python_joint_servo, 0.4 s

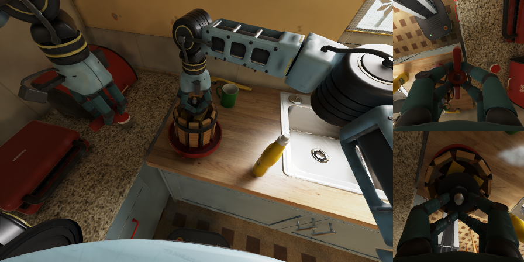R joints 102 0 -95 66 -78 91 -40, 492 58 1125, 1 -2 -100, 28 -96 2, 25, tips 19 -20 130, 19 22 131, -19 4 125, -19 -6 126. L joints 149 65 -121 125 -58 96 123, 349 239 1223, 0 -1 -100, 38 92 0, 5, tips 19 9 130, 19 -13 131, -19 -13 132, -19 9 131. Torso joints 796. Base. Head 7 53. Camera 128 11 1487, 59 7 -81, 12 -99 0
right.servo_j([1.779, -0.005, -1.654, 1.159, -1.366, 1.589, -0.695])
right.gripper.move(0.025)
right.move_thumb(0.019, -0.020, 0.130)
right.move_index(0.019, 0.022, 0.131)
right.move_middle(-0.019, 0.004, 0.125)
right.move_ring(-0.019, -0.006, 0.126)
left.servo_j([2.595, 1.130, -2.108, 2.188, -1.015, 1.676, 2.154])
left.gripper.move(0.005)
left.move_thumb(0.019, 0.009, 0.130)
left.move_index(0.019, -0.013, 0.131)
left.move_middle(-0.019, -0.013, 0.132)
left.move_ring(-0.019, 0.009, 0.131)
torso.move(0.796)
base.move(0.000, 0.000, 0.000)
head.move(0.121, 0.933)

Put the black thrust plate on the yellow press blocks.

right.servo_j([1.762, 0.000, -1.666, 1.175, -1.380, 1.567, -0.686])
right.gripper.move(0.010)
right.move_thumb(0.019, 0.005, 0.119)
right.move_index(0.019, -0.017, 0.109)
right.move_middle(-0.019, -0.013, 0.113)
right.move_ring(-0.019, 0.012, 0.114)
left.servo_j([2.596, 1.130, -2.107, 2.188, -1.013, 1.678, 2.155])
left.gripper.move(0.000)
left.move_thumb(0.018, -0.013, 0.118)
left.move_index(0.019, 0.026, 0.103)
left.move_middle(-0.019, 0.024, 0.106)
left.move_ring(-0.019, -0.023, 0.111)
